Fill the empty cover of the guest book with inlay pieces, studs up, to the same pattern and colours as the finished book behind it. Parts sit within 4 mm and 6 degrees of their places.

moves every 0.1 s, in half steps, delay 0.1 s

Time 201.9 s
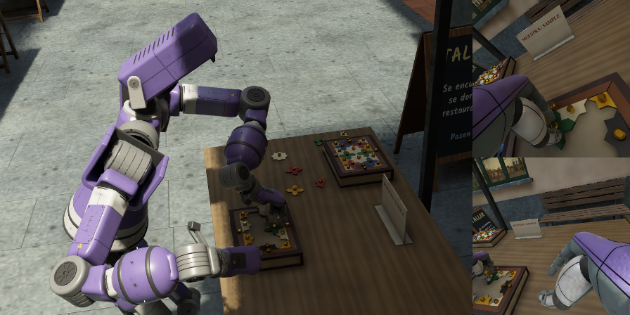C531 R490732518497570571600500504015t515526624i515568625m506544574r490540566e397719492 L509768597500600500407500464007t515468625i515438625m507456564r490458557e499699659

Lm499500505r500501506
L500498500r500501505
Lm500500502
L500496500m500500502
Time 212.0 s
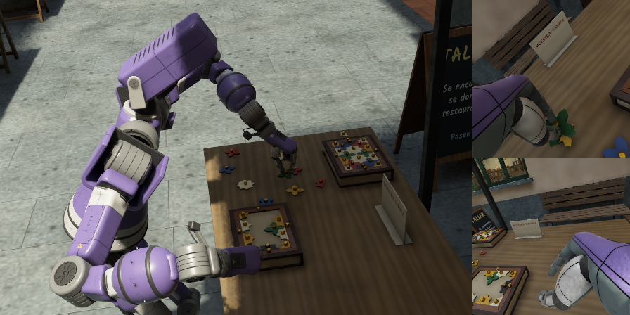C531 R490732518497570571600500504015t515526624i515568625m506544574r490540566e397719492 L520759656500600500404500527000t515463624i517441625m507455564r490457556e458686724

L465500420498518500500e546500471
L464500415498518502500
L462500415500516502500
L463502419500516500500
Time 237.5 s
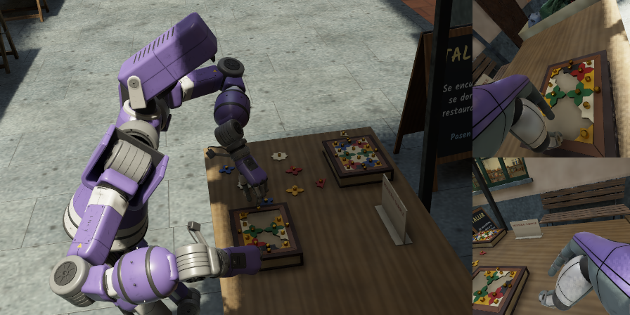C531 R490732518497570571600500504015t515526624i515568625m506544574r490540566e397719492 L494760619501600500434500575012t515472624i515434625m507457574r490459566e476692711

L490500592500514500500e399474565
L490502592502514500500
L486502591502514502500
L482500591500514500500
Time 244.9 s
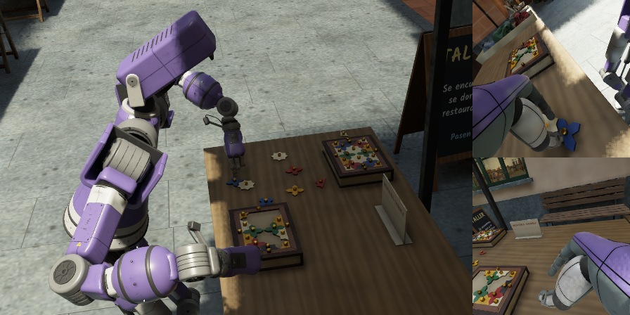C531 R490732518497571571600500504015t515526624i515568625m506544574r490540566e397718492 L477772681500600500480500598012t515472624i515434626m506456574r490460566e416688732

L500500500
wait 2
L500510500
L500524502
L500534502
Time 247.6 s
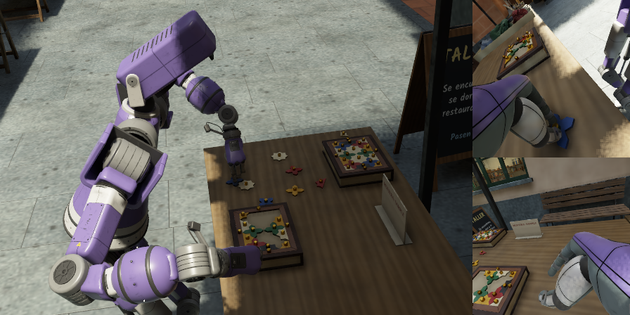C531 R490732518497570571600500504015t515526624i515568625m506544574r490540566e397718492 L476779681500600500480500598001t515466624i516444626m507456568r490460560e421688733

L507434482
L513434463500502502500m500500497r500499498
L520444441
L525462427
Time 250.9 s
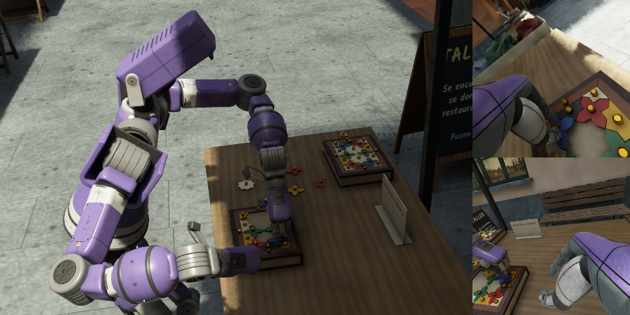C531 R490732518497570571600500504015t515526624i515568625m506544574r490540566e397718492 L511766581500600500488500599002t515466624i516444626m507455563r490457556e497695674

L502502502
hold
hold
hold
L500500498500502500500
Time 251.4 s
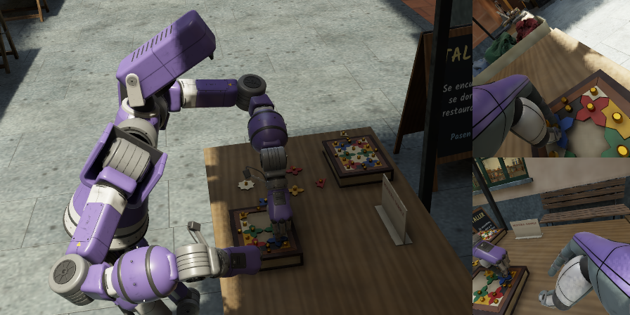C531 R490732518497570571600500504015t515526624i515568625m506544574r490540566e397718492 L511767581500600500488500599002t515466624i516444626m507455563r490457556e497695674

hold
L498500498500502500500
L500502498
hold
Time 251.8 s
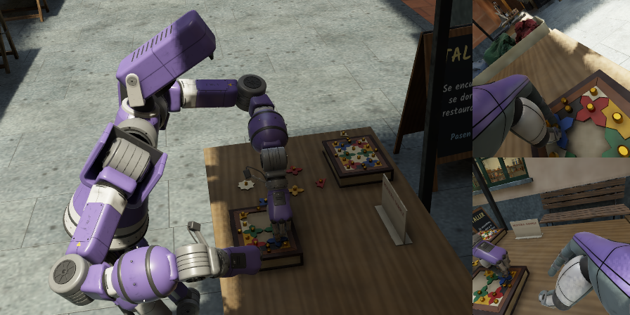C531 R490732518497570571600500504015t515526624i515568625m506544574r490540566e397718492 L511767580500600500489500599002t515466624i516444626m507455563r490457556e497695674

L500504500t502490497i501509497
L500504500
L500504500
L500502500
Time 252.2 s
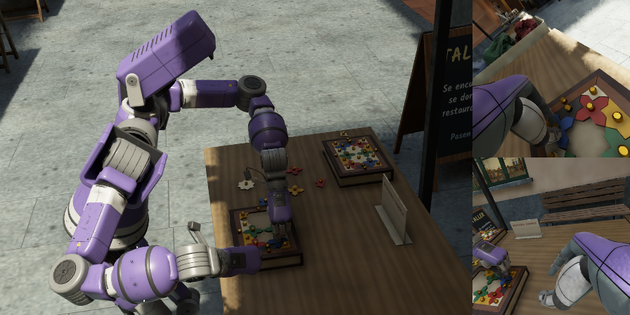C531 R490732518497570571600500504015t515526624i515568625m506544574r490540566e397718492 L511767580500600500489500599002t515466624i516444626m507455563r490457556e497696674

L500502500
L500504500
hold
L500502502
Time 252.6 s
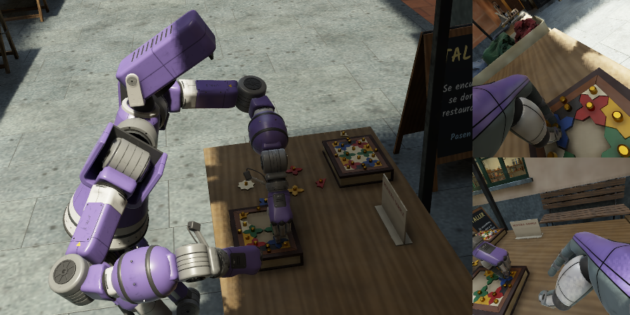C531 R490732518497570571600500504015t515526624i515568625m506544574r490540566e397718492 L511768580500600500489500599002t515466624i516444626m507455563r490457556e497696674

hold
L500502500
hold
hold
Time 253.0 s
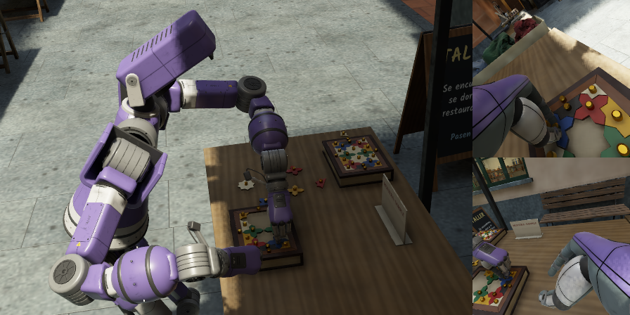C531 R490732518497570571600500504015t515526624i515568625m506544574r490540566e397718492 L511768580500600500489500599002t515466624i516444626m507455563r490457556e497696674

hold
L502500500500502500500
hold
L502500500500502500500
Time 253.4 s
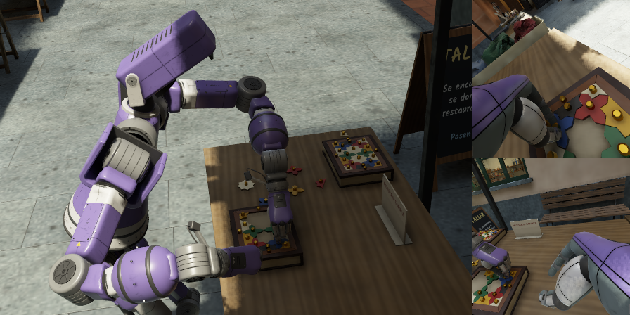C531 R490732518497570571600500504015t515526624i515568625m506544574r490540566e397718492 L511768580500600500490500599002t515466624i516444626m507455563r490457556e497697674

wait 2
Lt501491497i501508497
Lt501496499i501504499
L500498500t500501500i500499500
hold
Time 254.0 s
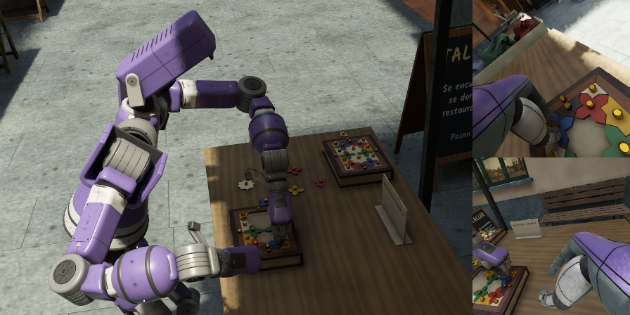C531 R490732518497570571600500504015t515526624i515568625m506544574r490540566e397718492 L511768580500600500490500600002t515466624i516444626m507455563r490457556e497697674

Lt500502500i500499500
Lt500502500i500498500
Lt500504500i499496500
Lt500504500i499494499m500502503r500502504
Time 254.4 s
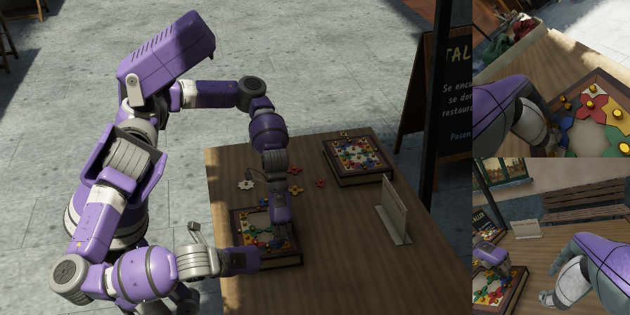C531 R490732518497570571600500504015t515526624i515568625m506544574r490540566e397718492 L511768580500600500490500600005t515468625i516442626m507455563r490457556e497696674

Lt500501500m500501504r500503506
Lt500498500i500498500m500501508r500502508
hold
Li500501500m499500503r500500504
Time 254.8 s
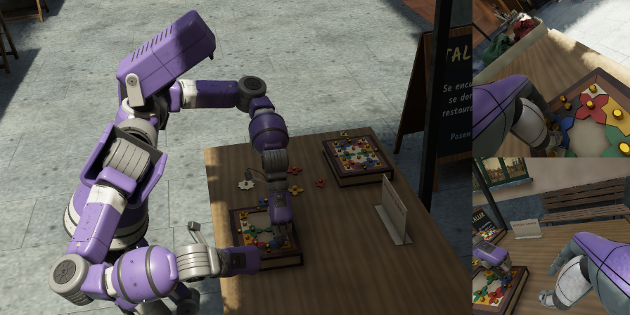C531 R490732518497570571600500504015t515526624i515568625m506544574r490540566e397718492 L511768580500600500490500600009t515471625i515437626m507456567r490460562e497696674

L500498500m499500502
L500494500m500500502
L500490500m500500502
L500488500m500500502
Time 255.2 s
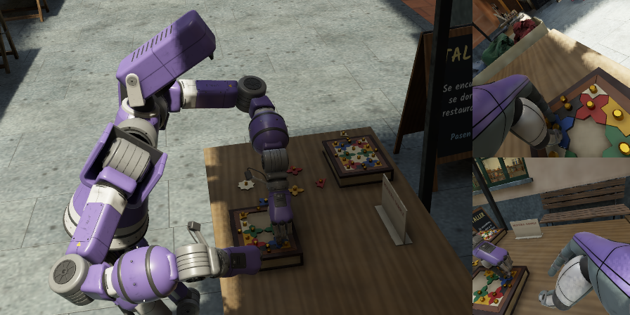C531 R490732518497570571600500504015t515526624i515568625m506544574r490540566e397718492 L511768580500600500490500600007t515469625i515438626m506457572r490460565e497696674

L500486500m500500502
L500484500
L500484500
L500488500r500500501
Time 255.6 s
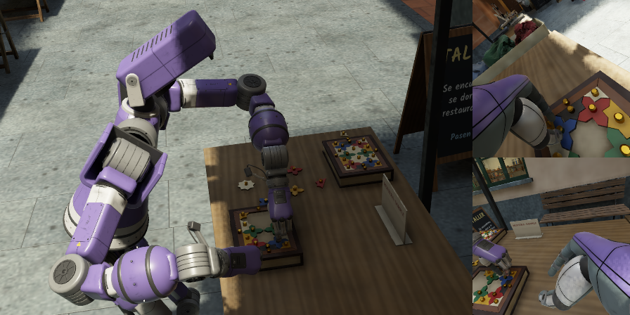C531 R490732518497570571600500504015t515526624i515568625m506544574r490540566e397718492 L511765580500600500490500600007t515469625i515437626m506457574r490460565e497695674

hold
hold
hold
L497494516t500503500i500497500
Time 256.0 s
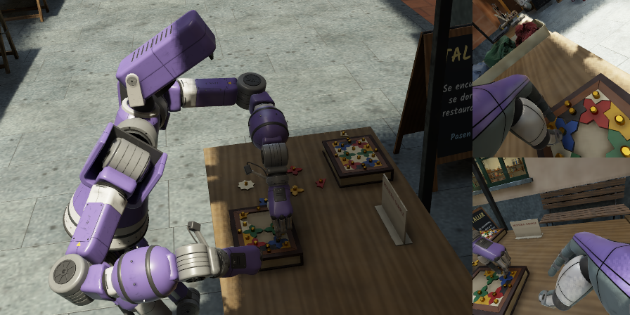C531 R490732518497570571600500504015t515526624i515568625m506544574r490540566e397718492 L511763580500600500490500600007t515469625i515437626m506457574r490460566e497694674

L492490534500498500500t500504500i500496500
L486488555500494500500e484484555
L481490573500492500500e475482569
L479492581500494500500e467486578
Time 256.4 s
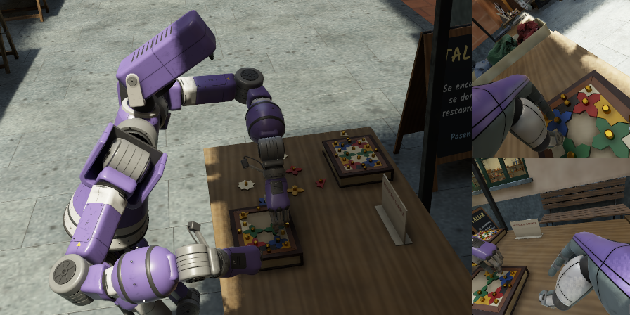C531 R490732518497570571600500504015t515526624i515568625m506544574r490540566e397718492 L509761589500600500487500599012t515473625i515434626m506457574r490460566e495692681

L476496587500494502500e460490582
L476500587500492502500e455494579
L476500587500492500500e447494579
L476500589502492500500
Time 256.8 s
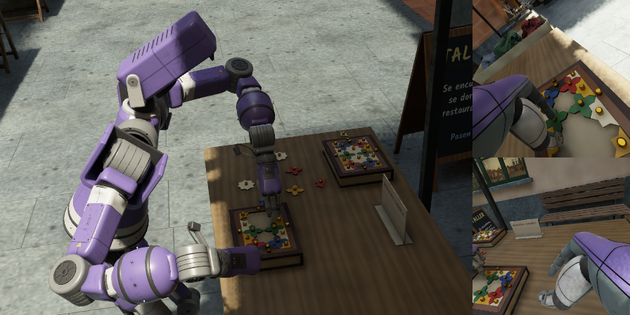C531 R490732518497570571600500504015t515526624i515568625m506544574r490540566e397719492 L504760608500600499482501598013t515473625i515434626m506457574r490460566e486690699

L476502589502492502500
L476500589500492502500
L476500591500492502500
L476500587502494500500
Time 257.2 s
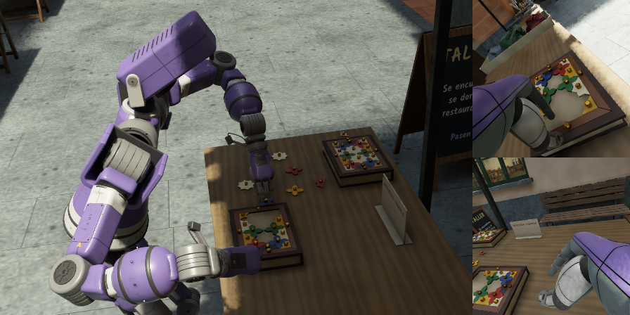C531 R490732518497570571600500504015t515526624i515568625m506544574r490540566e397718492 L499760626500600499476501597013t515473625i515434626m506457574r490460566e472689715

L476500589502494500500
L476500589500492500500
L476502589500492502500
L476508589502492502500
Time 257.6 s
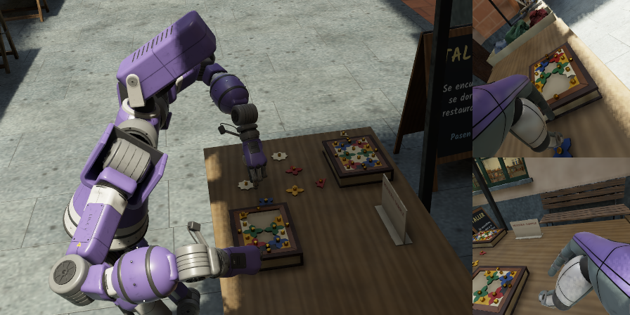C531 R490732518497570571600500504015t515526624i515568625m506544574r490540566e397718492 L494760645501600499471501596013t515473625i515434626m506457574r490460566e453688726

L478516587502492500500
L478526585500492500500
L480532583500492502500
L484534567502494502500
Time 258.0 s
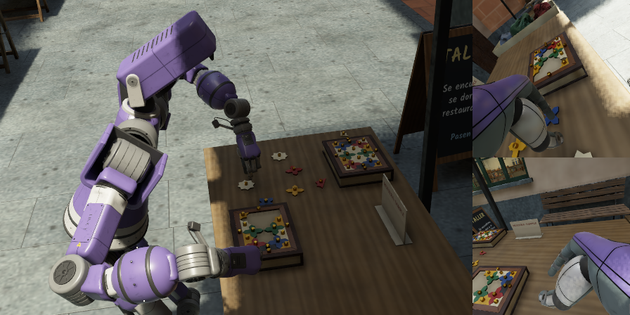C531 R490732518497570571600500504015t515526624i515568625m506544574r490540566e397718492 L489764664500600499465501594013t515473625i515434626m506457574r490460566e434688732

L486534553502496500500
L492530536
L494522524500498500500
L497514512
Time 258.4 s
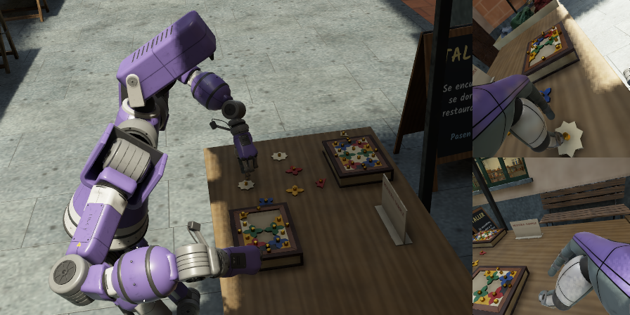C531 R490732518497570571600500504015t515526624i515568625m506544574r490540566e397718492 L487771674500600500463500593013t515473625i515434626m506457574r490460566e426687733

hold
hold
hold
L500504498
L500510498
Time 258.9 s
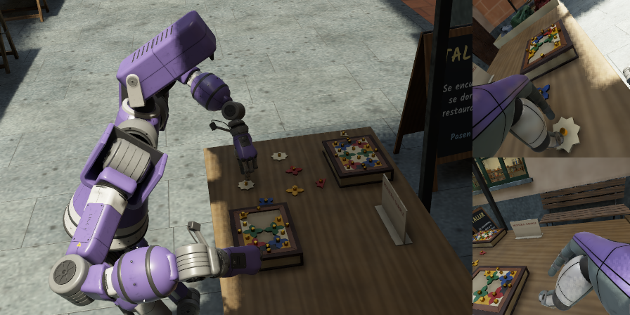C531 R490732518497570571600500504015t515526624i515568625m506544574r490540566e397718492 L486772675500600500462500593013t515473625i515434626m506457574r490460566e426687733

L500520500
L502524500
L502524500
L500522500
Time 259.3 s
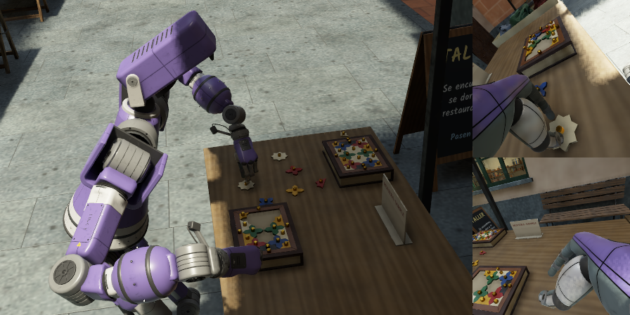C531 R490732518497571571600500504015t515526624i515568625m506544574r490540566e397718492 L487776675500600500462500593013t515473625i515434626m506457574r490460566e428688732

L500516498
L500512500
hold
L500502500
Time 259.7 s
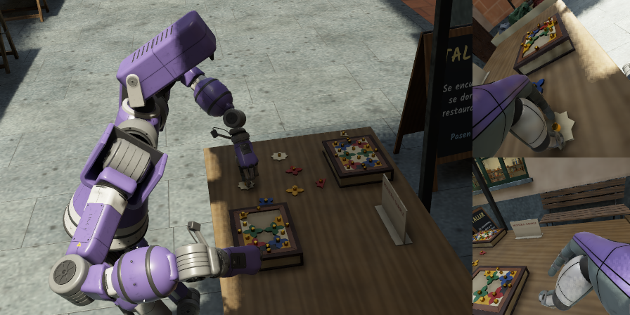C531 R490732518497571571600500504015t515526624i515568625m506544574r490540566e397718492 L487780675500600500462500593013t515473625i515434626m506457574r490460566e431689732

hold
hold
Lt500496500i500503500
Lt500493500i500505500
L500502500i500505500
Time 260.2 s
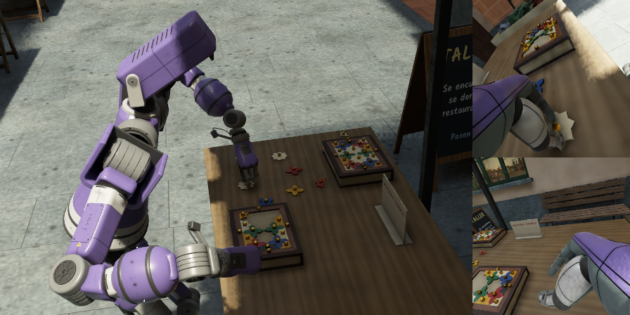C531 R490732518497570571600500504015t515526624i515568625m506544574r490540566e397718492 L487780674500600500462500593011t515471625i515435626m506457574r490460566e431689732

Lt500495500i500506500
Lt500495500i501506500
Lt500500499i501507500
Li501507499
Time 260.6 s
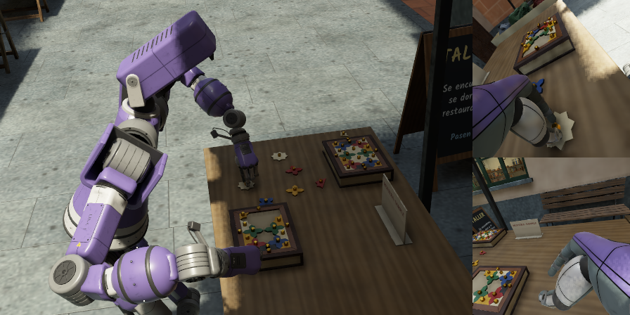C531 R490732518497570571600500504015t515526624i515568625m506544574r490540566e397718492 L487780674500600500462500593003t515467625i516441626m506457574r490460566e431689732

Lt500497499i500504499
Lt501491498i501505498m500500499r500500499
Lt501486497i501508497m500500497r500500497
hold
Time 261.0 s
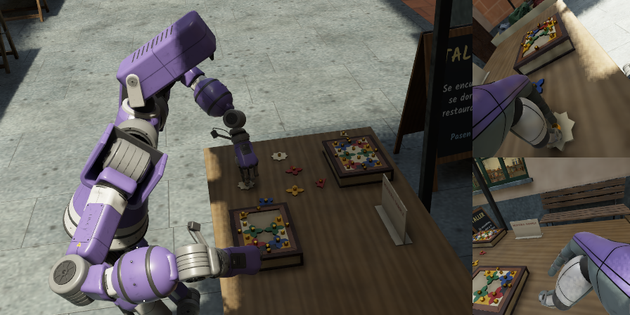C531 R490732518497570571600500504015t515526624i515568625m506544574r490540566e397718492 L487780674500600500462500593002t515467625i516444626m506457574r490460566e431689732

Lt501489497m500500497r500500497
Lm500500497r500500497
L500498500m500500497
L500486500m500500497r500500497
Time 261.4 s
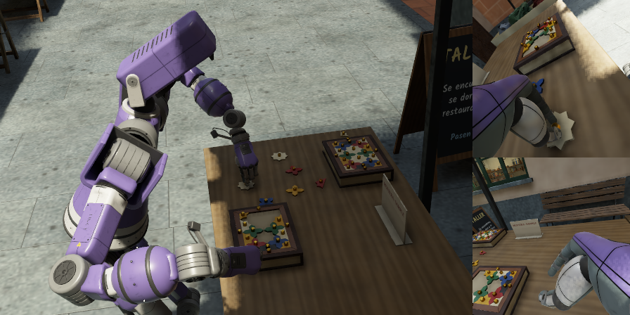C531 R490732518497570571600500504015t515526624i515568625m506544574r490540566e397718492 L487780674500600500462500593001t515466625i516443626m507456570r490460562e431689732

L502468498
L503446492500498500500m500500497r500499497
L503434480500496500500
L507434462500492500500
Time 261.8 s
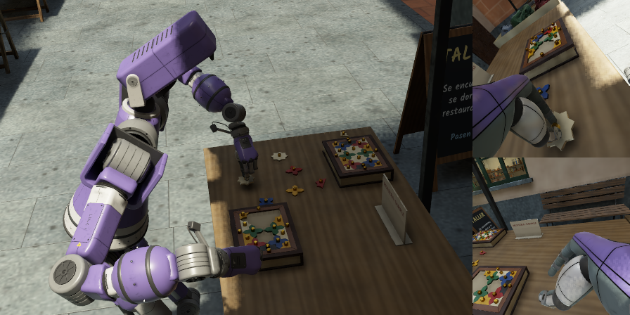C531 R490732518497570571600500504015t515526624i515568625m506544574r490540566e397718492 L487771673500600500461500592001t515465624i516443626m507456567r490459559e428688732

L510444445500488500500m500500497r500499498
L513464429502486500500
L515480421500482500500
L516490417500480500500m500499499r500499499e575502487
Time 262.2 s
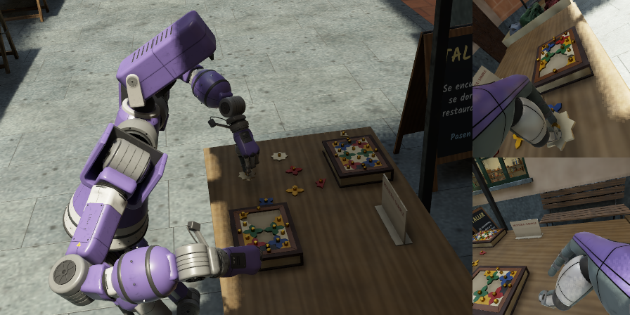C531 R490732518497571571600500504015t515526624i515568625m506544574r490540566e397718492 L489761661500600501453499588001t515465624i516443626m507456564r490458557e430687732

L514494417500480500500e583500481
L514494417498478500500e590504474
L512498415498476502500
L516496415498476500500
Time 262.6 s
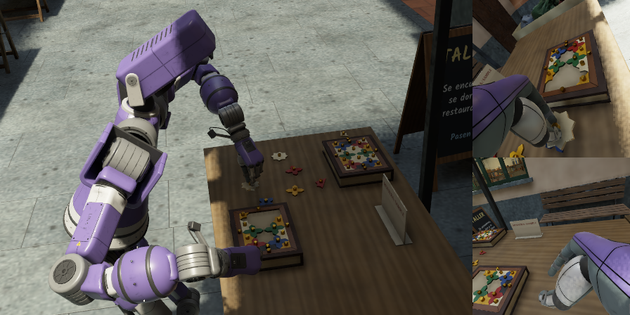C531 R490732518497571571600500504015t515526624i515568625m506544574r490540566e397718492 L492760643499600501440499580001t515465624i516443626m507455563r490457556e447688728

L516498415500478498500
L516502415500478500500
L516500415498476500500
L516500415498476498500
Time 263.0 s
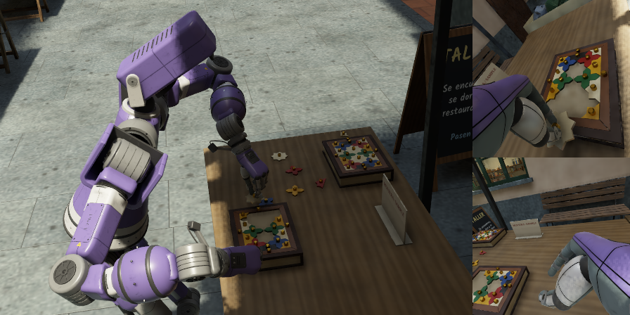C531 R490732518497571571600500504015t515526624i515568625m506544574r490540566e397718492 L496760625499600501428499569001t515465624i516443626m507455563r490457556e468694717

L514500415500478498500e578530411
L514500413500480500500e573526403
L514502417500480500500e559524404
L512504417500480500500e551526401
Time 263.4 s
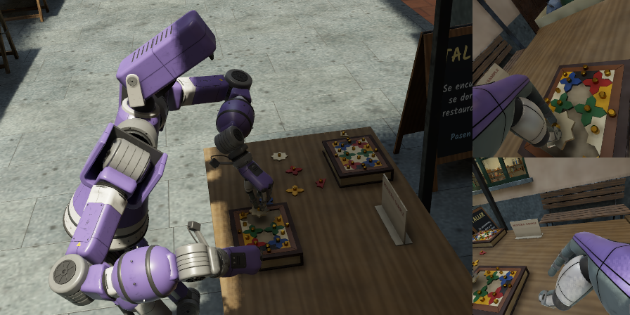C531 R490732518497571571600500504015t515526624i515568625m506544574r490540566e397718492 L499760607499600500418499557001t515465624i516443626m507455563r490457556e484700699

L513504419500482498500e540524404
L511514433500488498500e525524422
L507520448500492498500e514522441
L504526468500494500500e504520464
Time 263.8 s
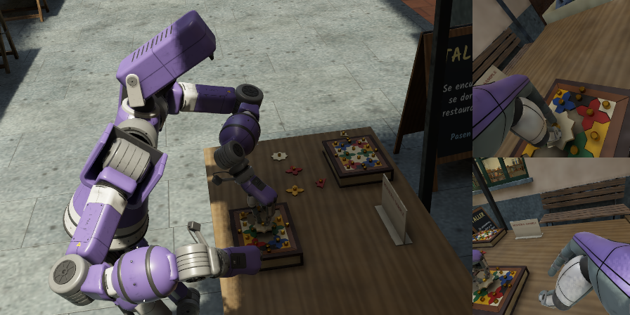C531 R490732518497571571600500504015t515526624i515568625m506544574r490540566e397718492 L501762591500600501412500547001t515465624i516443626m507455563r490457556e493705679

L503524482e501518480
L503514492e501510492
Le500504500
L500500500
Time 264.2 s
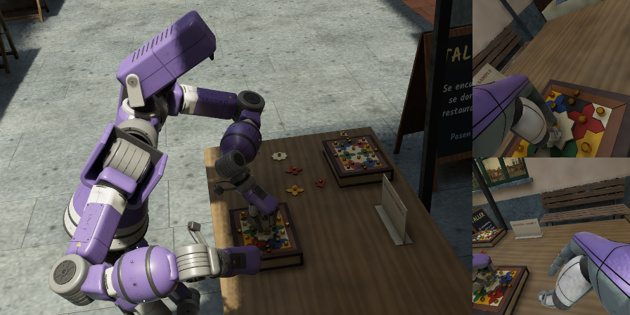C531 R490732518497571571600500504015t515526624i515568625m506544574r490540566e397718492 L502766588500600501411499546001t515465624i516443626m507455563r490457556e494709673

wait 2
L502502500
L502502502500502500500
L502504502
hold
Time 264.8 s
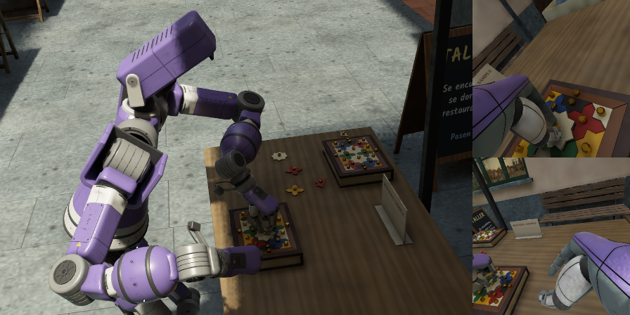C531 R490732518497570571600500504015t515526624i515568625m506544574r490540566e397718492 L502766588500600501411500546001t515465624i516443626m507455563r490457556e493709674

L500504500
L500504500
L500504500
L500504500
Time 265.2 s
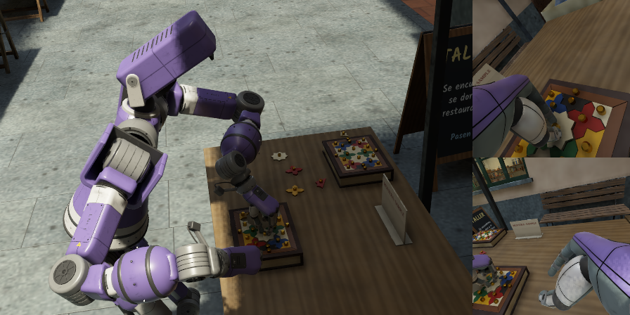C531 R490732518497570571600500504015t515526624i515568625m506544574r490540566e397718492 L502767588500600501411500546001t515465624i516443626m507455563r490457556e493709674

L500504500
hold
L500502500
L500502500
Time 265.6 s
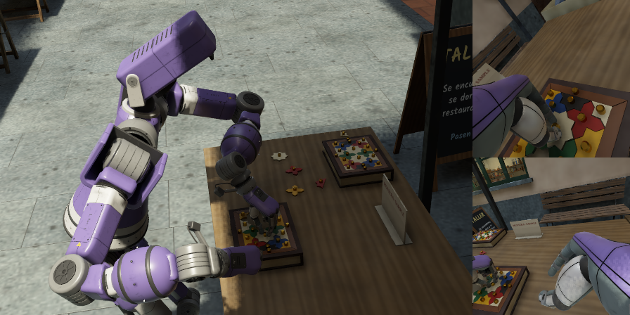C531 R490732518497570571600500504015t515526624i515568625m506544574r490540566e397718492 L502768588500600501411500546001t515465624i516443626m507455563r490457556e493710674

L500502500
L500502500
hold
hold
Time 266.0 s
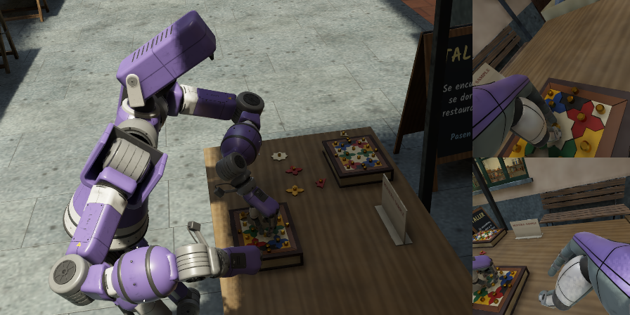C531 R490732518497570571600500504015t515526624i515568625m506544574r490540566e397718492 L502768588500600501411500546001t515465624i516443626m507455563r490457556e493710674

hold
Lt501495499i501505499
Lt500501500i500501500
Li500499500
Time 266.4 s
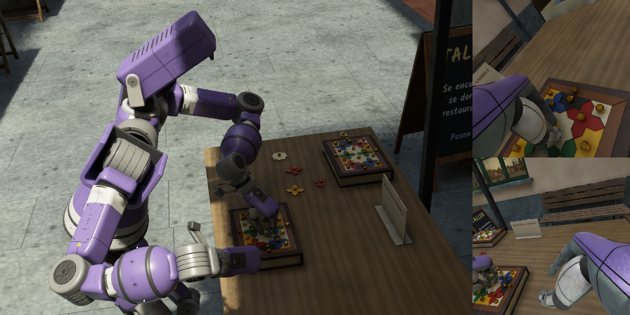C531 R490732518497570571600500504015t515526624i515568625m506544574r490540566e397718492 L502768588500600501411500546002t515466625i516443626m507455563r490457556e493710674

Lt500502500i500499500
Lt500502500i500498500
Lt500503500i499497500
Lt500503500i499496500
Lt500501500m500499503r500501504
Lm500500505r500502506
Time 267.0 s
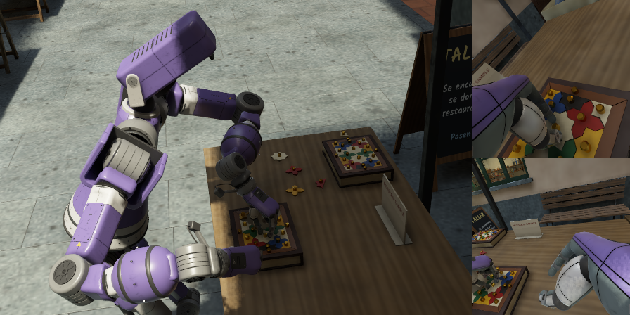C531 R490732518497570571600500504015t515526624i515568625m506544574r490540566e397718492 L502768588500600501411500546008t515470625i515439626m507455563r490457556e493710674

Li500499499m500501504r501503507
Lt500499500m499502507r500501506
Lm499500504r500500504
Lm500499503
